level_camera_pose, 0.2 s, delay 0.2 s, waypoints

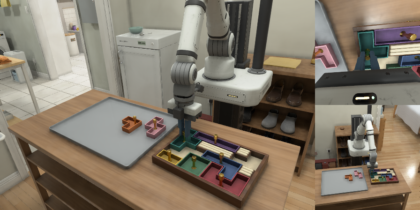R 68 467 693, 0 100 -1, 77 -1 -64, 12. Base. Camera 1378, -3 45 89, 100 6 0
R517617423500600499577499436012 B500500500

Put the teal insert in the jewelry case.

R518617424500600500576500435006
